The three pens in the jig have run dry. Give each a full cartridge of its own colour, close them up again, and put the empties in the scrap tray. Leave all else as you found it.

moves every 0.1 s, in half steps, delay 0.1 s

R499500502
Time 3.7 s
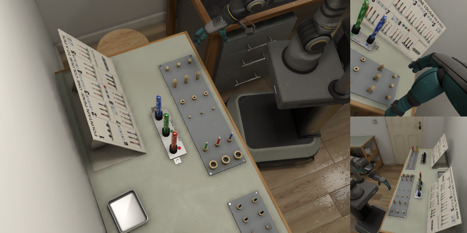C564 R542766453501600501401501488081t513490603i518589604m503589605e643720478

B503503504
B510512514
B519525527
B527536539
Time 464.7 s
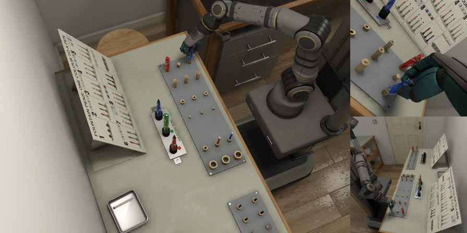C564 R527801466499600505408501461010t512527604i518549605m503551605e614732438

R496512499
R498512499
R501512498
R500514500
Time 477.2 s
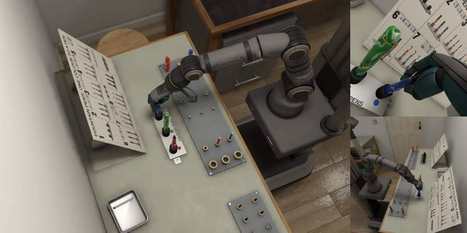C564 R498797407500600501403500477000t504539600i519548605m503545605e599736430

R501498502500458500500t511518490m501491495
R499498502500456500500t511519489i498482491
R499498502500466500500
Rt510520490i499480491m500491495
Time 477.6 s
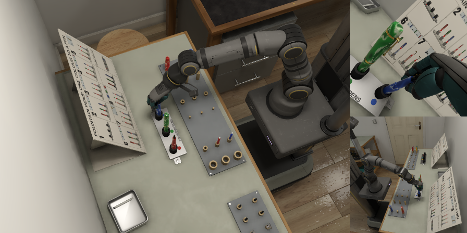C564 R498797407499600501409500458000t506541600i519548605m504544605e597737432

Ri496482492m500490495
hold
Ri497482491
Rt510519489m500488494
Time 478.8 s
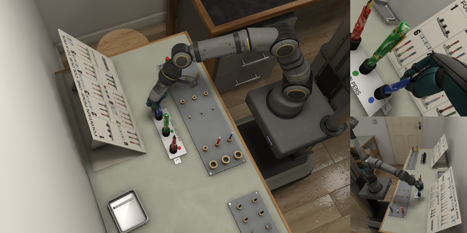C564 R497797407499600501425500434000t505542600i518547605m501544605e592739436

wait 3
R502498501500500500500t510521489
hold
hold
Rt510521488
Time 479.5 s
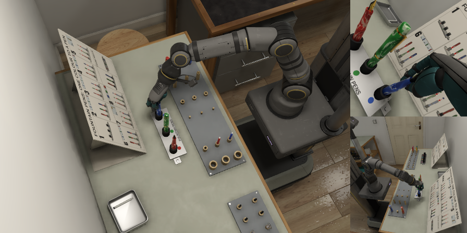C564 R497797407499600500427500432000t505542601i517546605m501544605e591740436

R502498501500500500500t511521488m503488494
hold
hold
hold
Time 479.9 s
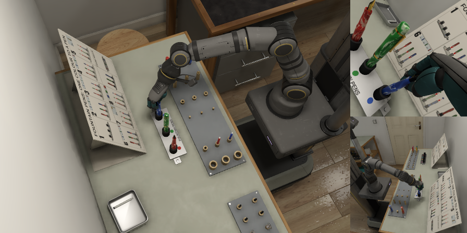C564 R497797407499600500426499432000t508543601i517546605m507545606e591740436

hold
hold
Rt507513493i499486493m497491495
Rt506496501i500499498m497501498
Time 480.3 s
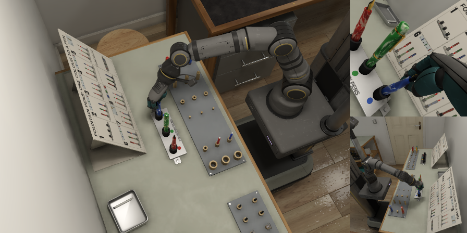C564 R497797407499600500426499432000t508543601i518546605m507545606e591740437

Rt505482503i500509500m497509499
Rt505480504i500510501m499511500
Rt505479504i500510501
Rt506486501i500504500m499504500
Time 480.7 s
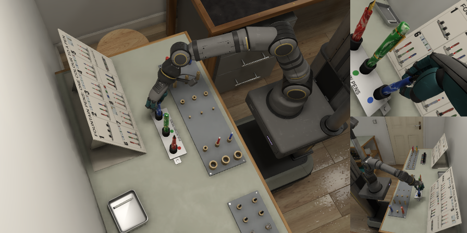C564 R497797407499600500427499432015t511526604i517555605m504554605e591740436

Rt502496500
Rt499502500i500499500
R502498501t498504500
R504496499502500499500
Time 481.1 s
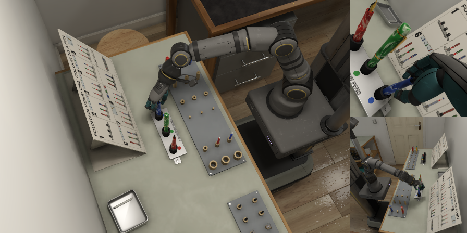C564 R497797407499600500427499432024t513520605i517557605m503556605e591740436

R507492498
R507488498502502499500t500501500
R504490499501516498500
R502492499500536500500
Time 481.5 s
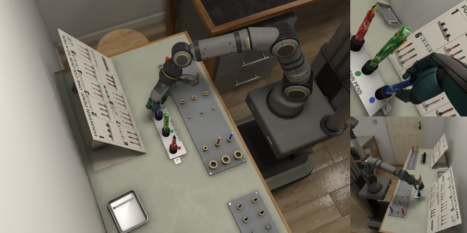C564 R498795406499600501426501433022t513522604i517556605m503556605e592739436

R501496498500568500500
R501500498500596500500
R499500498500614500500
R498498499499622502500
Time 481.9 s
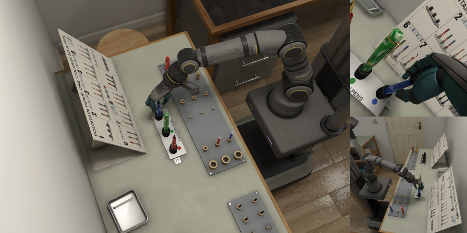C564 R499795406501600502407502464021t513522604i517556605m503556605e597737433

R496496499501624502500
R494494500501626504500
R494494500503628505500
R495494503503628505500
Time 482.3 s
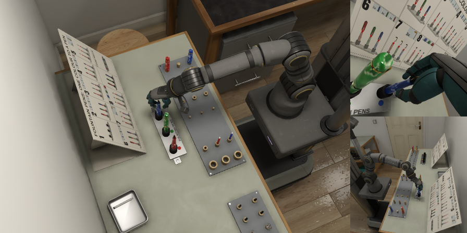C564 R499795406503600500404503529021t513522604i517556605m503556605e598737425

R498496501503628503500
R498498501504626501500
R500498500504610501500
R500500500504590501500
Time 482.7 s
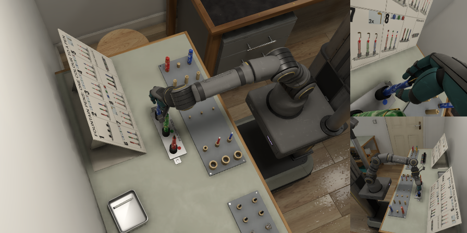C564 R498794406501600499444501583021t513522604i517556605m503556605e589743416

R502500499502558501500
hold
hold
hold
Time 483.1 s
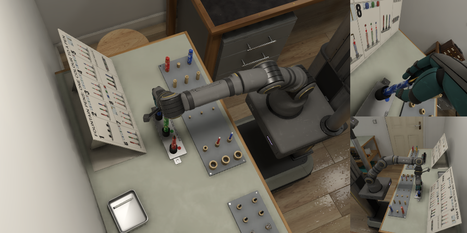C564 R498794405500600500473500596021t513522604i517556605m503556605e581752410

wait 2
Rt500505500i500495500m500496500
hold
Rt500505500i500495500m500495500
Rt500504500i500495500m500495500
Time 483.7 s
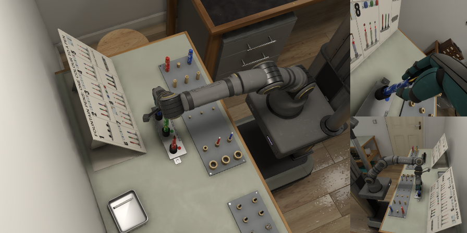C564 R498794405501600500474500596015t513525604i517553605m503553605e581753410

Rt500504500i500495500m500495500
Rt500504500i500499500m500495500
Rt499500500m500495500
Rt500499500m500495500
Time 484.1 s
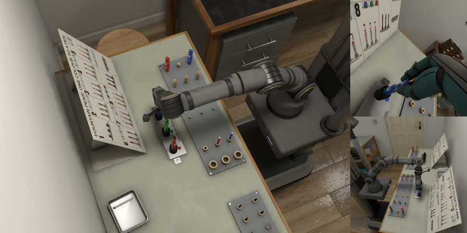C564 R498794405501600500474500596007t513529605i518550606m503548605e581753410

Rt500506498i500494498m500499499
Rt501511496i500491497
Rt501510497i500492498m501499498
Rt501510497
Rm500497499
Ri499492497
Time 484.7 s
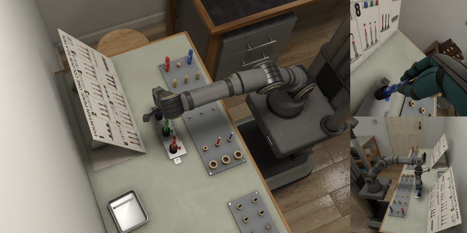C564 R498794405501600500474500596004t513531604i518549606m503546605e581753410

hold
R499500502500494500500t501510497
R499500502500480500500
R499500502500458500500
R499500502500434500500i499492497
R499500502500414500500
